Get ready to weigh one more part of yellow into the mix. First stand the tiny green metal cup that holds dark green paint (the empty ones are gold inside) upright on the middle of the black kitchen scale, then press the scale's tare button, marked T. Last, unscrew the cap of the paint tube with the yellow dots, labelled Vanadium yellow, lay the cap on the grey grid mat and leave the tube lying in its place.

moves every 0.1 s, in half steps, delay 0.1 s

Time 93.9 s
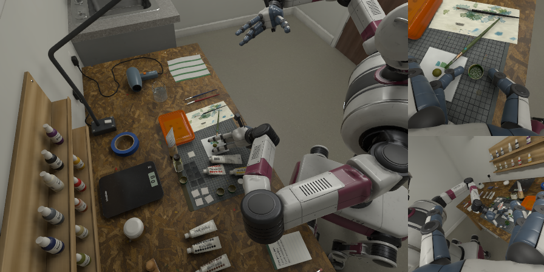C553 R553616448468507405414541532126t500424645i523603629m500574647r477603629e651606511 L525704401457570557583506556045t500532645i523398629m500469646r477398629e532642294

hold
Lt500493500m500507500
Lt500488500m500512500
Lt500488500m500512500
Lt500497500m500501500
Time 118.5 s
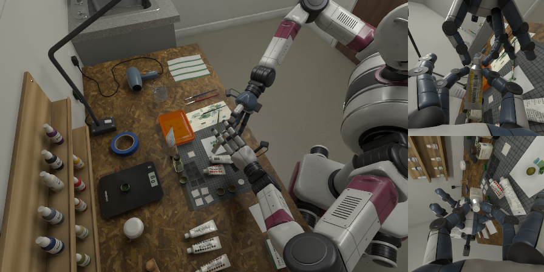C553 R521671385445542428529591531020t500480645i523602629m500518646r477602629e599606478 L518674378453498588538589523021t500521645i523422645m500481646r477412641e549626264

R500500500437546421500
R501498498439548422500
R500502500440548420500e500500500
R500500500439546422500e499496497
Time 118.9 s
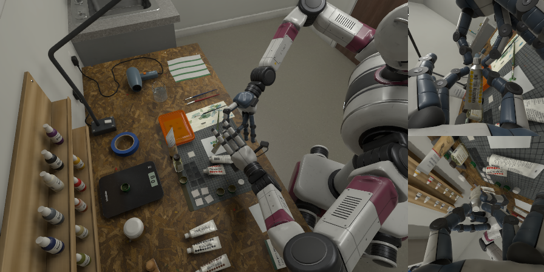C553 R521671385445542428577560476020t500480645i523602629m500518646r477602629e599610481 L518674378453498588539589523021t500521645i523422645m500481646r477412641e549626264

R500500500439546422500
R500500500438546419500e501496498
R500500500438548419500
R500500500438548419500e499496497
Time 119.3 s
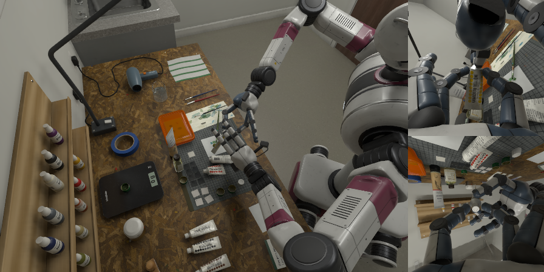C553 R521671385444542428576492436020t500480645i523602629m500518646r477602629e599610480 L518674378453498588539589523021t500521645i523422645m500481646r477412641e549626264

R500502500438548419500
R499500502438546419500e500498500
R500498500439546422500
R500500500440548420500
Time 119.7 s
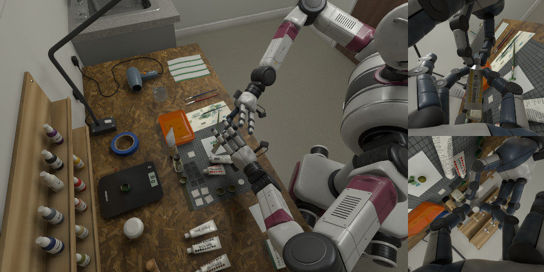C553 R521671385444542428528429436020t500480645i523602629m500518646r477602629e599609480 L518674378453498588539589523021t500521645i523422645m500481646r477412641e549626264

R500502500438548419500
R500500500450536437500
R500500500474518469500
hold
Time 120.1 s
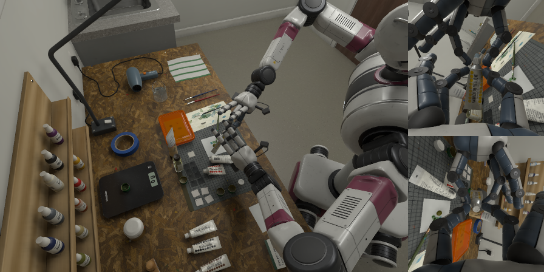C553 R521671385444542429467410472020t500480645i523602629m500518646r477602629e599611481 L518674378453498588539589523021t500521645i523422645m500481646r477412641e549626264

hold
R502498501502500501500
R501498503t500503499i500498501m500495498r500498502
Rt500503500i500500499m500497500r500501500
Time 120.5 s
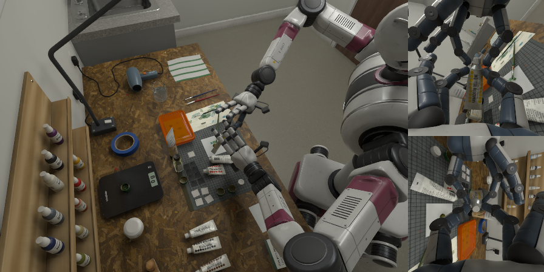C553 R521671385444542429463410476020t500480645i523602629m500518646r477602629e599611481 L518674378453498588539589523021t500521645i523422645m500481646r477412641e549626264

Rt500504500i500501499m500496500
Rt500504500
Rt500504500m500496500
Rt500499500m500501500
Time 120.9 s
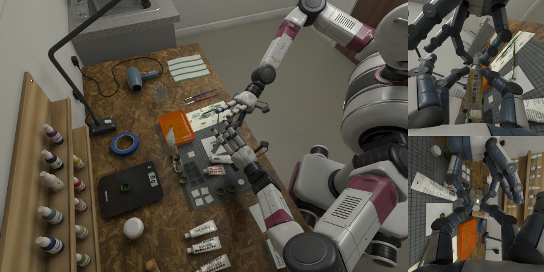C553 R521671385444542429463410475013t500484645i523603629m500514646r477602630e599611481 L518674378453498588539589523021t500521645i523422645m500481646r477412641e549626264

Rt500502499i500498502m500496498r500500499
Rt500504498i500495504m500492497r500497503
R500500500504496505500i500494505r500495504
R500500500525480533500i500494505m500494498r500495504e498490495
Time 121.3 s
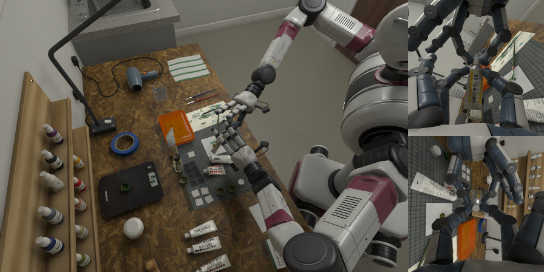C553 R521671385444542429464410475011t500484644i523600631m500513646r477598633e599611481 L518674378453498588539589523021t500521645i523422645m500481646r477412641e549626264

R500500500548464562500t500504499i500494505r500495504
R500500500560454577500i500493505r500494504
R500500500562452581500i500493504r500496502
R502502501560454580500i500493504m500494498r500498501
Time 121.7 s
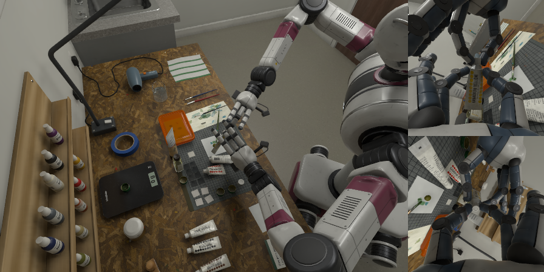C553 R521671385444542428514420442010t500485644i523592637m500513646r477591638e599608480 L518674378453498588538589523021t500521645i523422645m500481646r477412641e549626264

R500500500561454578500i500493504r500495503e498460471
R500500500563454579500r500494504
R500500500562454581500i500495503
R500502500561454578500e495456456
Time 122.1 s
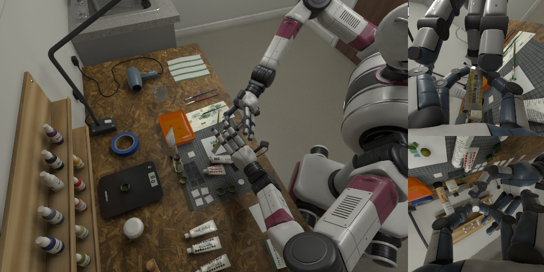C553 R521671385444542428569476432010t500485644i523585642m500513646r477586641e598601474 L518674378453497588538589523021t500521645i523422645m500482646r477412641e549626264

R499500502561454578500
R499500502562454581500
R500498500562452581500
R500500500563454579500
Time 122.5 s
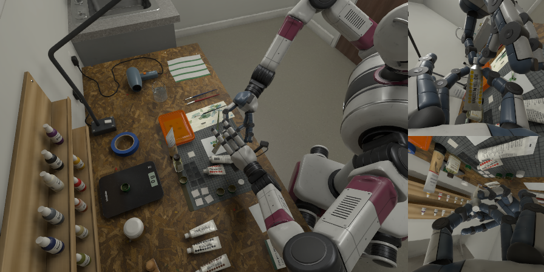C553 R521671385444541428581546464010t500485644i523582643m500513646r477584642e597592464 L518674378453498588538589523021t500521645i523422645m500482646r477412641e549626264

R499500502561454578500
R500500500560454580500e498472442
R500500500562452581500
R500500500562454581500e500484459
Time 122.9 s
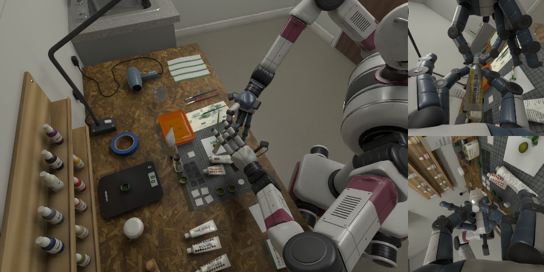C553 R521671385445542428543588519010t500485644i523582643m500513646r477584642e597585453 L518674378453498588538589523021t500521645i523422645m500482646r477412641e549626264

R500500500562454581500e500490475
R498500499562454581500e500498488
R501498498562452581500e498502499
R501500498561452578500e498506508
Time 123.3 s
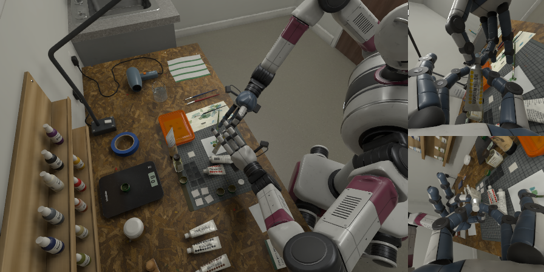C553 R521671385445542428478575562010t500485644i523582643m500513646r477584642e597583446 L518674378453498588539589523021t500521645i523422645m500481646r477412641e549626264

R499498502562452581500e501498498
R500500500562452581500e499500497
R499500497562452581500e501500503
R500502500562452581500e500502512
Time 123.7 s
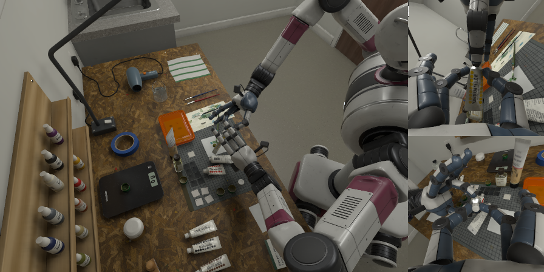C553 R521671385445543428431524568010t500485644i523582643m500513646r477584642e597583446 L518674378453497588538589523021t500521645i523422645m500481646r477412641e549626264

R500500500562454581500e502496497
R500498500560454580500e500498496
R501502498557456574500e499500497
R499502502537470548500e500504509
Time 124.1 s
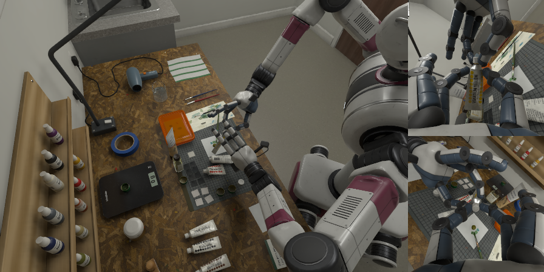C553 R521671385444542429421447530010t500485644i523582643m500513646r477584642e597582447 L519674378453498588538589523021t500521645i523422645m500481646r477412641e549625264

R502498504e503502520
R506494506502498504500e505500519
R508494509
R511494513
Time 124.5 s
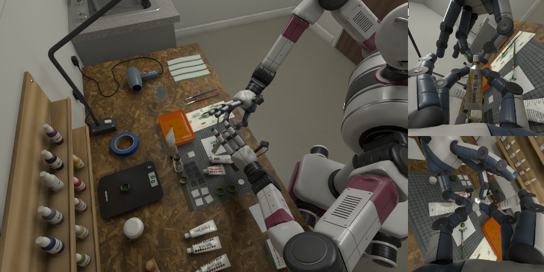C553 R522670386444542428428432516010t500485644i523582643m500513646r477584642e598583449 L519674378453498588538589523021t500521645i523422645m500481646r477412641e549625264

R512490516
R509492512
hold
hold
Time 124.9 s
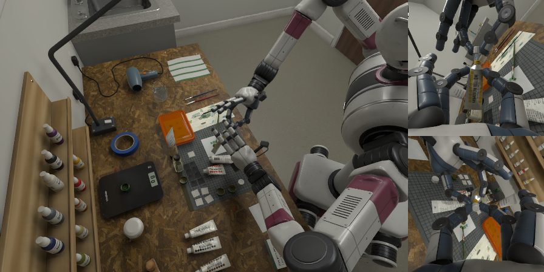C553 R524668389444542428428432516010t500485644i523582643m500513646r477584642e600581451 L519674378453498588538589523021t500521645i523422645m500481646r477412641e549625264

Li500499500m500509497r500499499
hold
Re502500508 Lr500501500
Re502510529 Lr500503502
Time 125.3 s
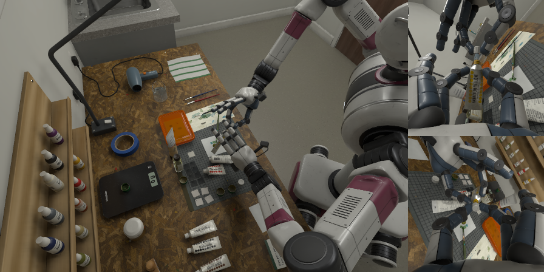C553 R524669389444542428428433516010t500485644i523582643m500513646r477584642e600581452 L518674378453498588538589523021t500521645i523421645m500482646r477412640e549625264

Re500516544 Lr500504502
R502496504501502498500e508516546 L497502501503494495500
R508492509501504494500e514502536 L493504501506484485500
R513492517501506489500e518490521 L489508499507476479500r500503501
